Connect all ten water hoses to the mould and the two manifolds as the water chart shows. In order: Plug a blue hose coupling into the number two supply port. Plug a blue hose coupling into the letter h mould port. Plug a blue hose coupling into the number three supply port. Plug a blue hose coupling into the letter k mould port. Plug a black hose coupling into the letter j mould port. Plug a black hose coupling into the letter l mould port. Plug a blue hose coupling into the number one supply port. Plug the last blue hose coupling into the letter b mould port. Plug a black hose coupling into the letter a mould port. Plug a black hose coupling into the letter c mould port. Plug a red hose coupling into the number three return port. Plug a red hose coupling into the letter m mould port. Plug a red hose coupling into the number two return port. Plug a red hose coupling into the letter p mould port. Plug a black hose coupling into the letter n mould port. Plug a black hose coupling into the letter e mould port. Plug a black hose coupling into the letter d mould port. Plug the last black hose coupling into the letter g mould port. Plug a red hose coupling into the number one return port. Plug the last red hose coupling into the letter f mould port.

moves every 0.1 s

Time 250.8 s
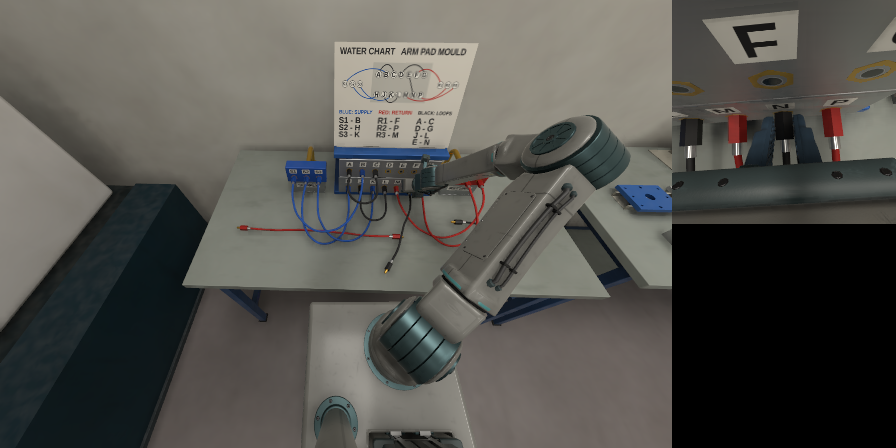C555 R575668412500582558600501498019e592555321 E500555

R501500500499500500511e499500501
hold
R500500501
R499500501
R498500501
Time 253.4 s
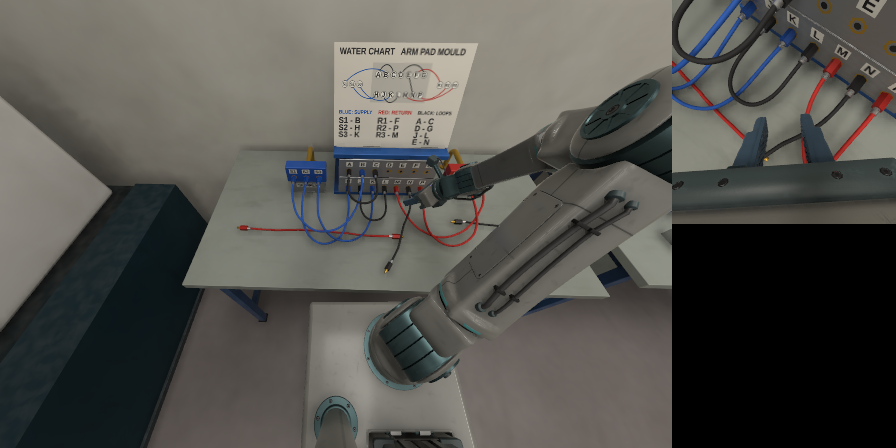C555 R563645377460582541572500569034e577529297 E500555

R493502481500481501500
R493503481500481500500
R493505482500481500500
R494506482500481500500
R494507482499481500500
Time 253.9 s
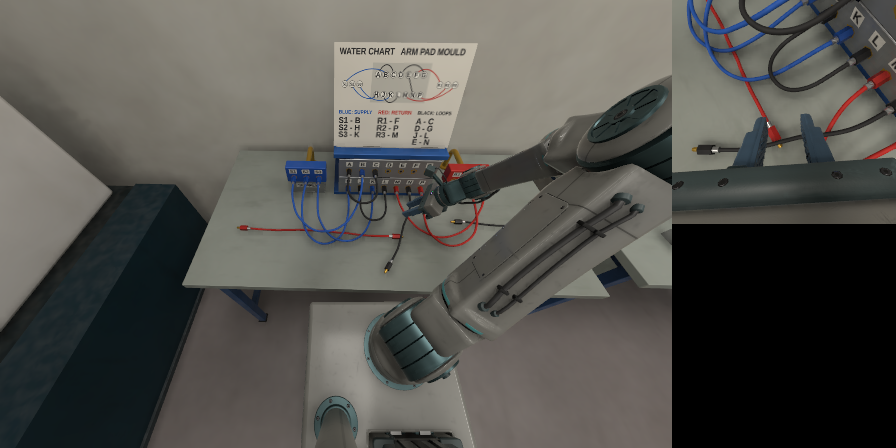C555 R559647367448582526544500590034e580531297 E500555

R495506482499482500500
R494506483500481500500
R494507484500481500500
R493508484500481500500
R494508484500481500500
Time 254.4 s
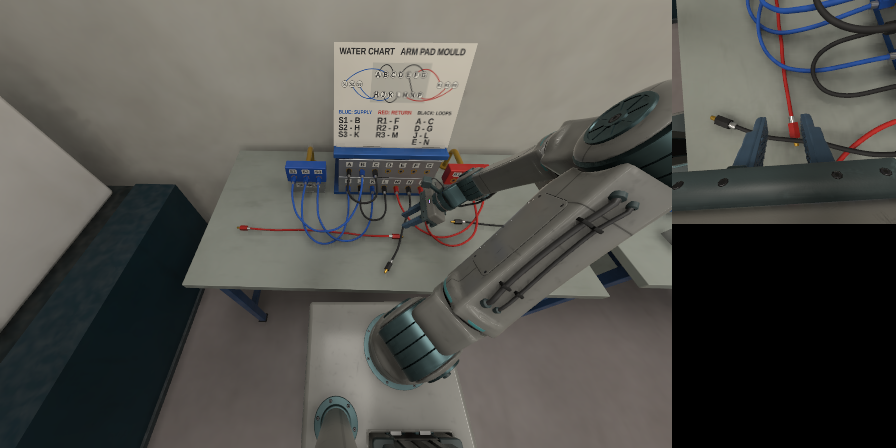C555 R556650358443582507512500599034e583533300 E500555

R495508484500481500500
R496508484500481500500
R495508485499481500500
R494508485499482500500
R494508485500482500500
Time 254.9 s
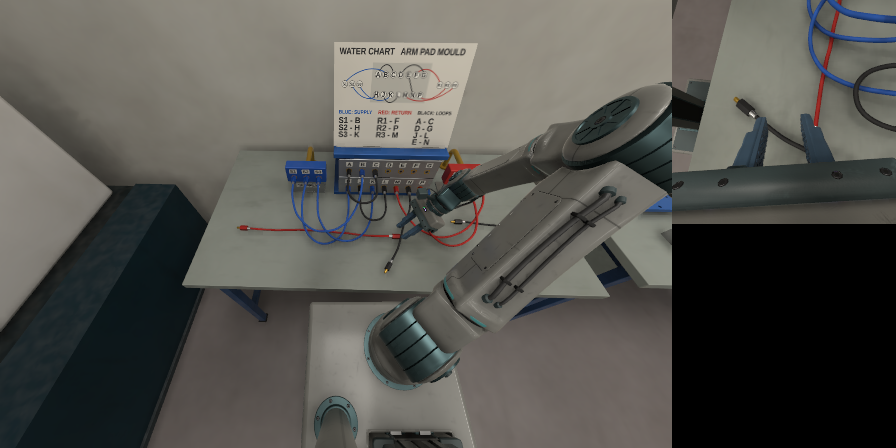C555 R554655350444582487478500597034e585537304 E500555

R494508484500481500500
R494509485500481500500
R495510486500481500500
R495510486500481500500
R495511486500481500500
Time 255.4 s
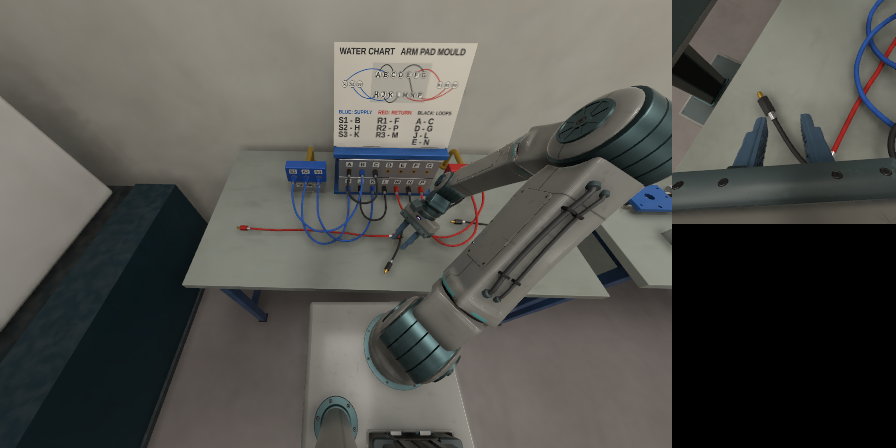C555 R551659342451582469446500584034e585540310 E500555

R494511487500481499500
R495511488500481499500
R496511488500482500500
R497511489500483500500
R497510490500485500500
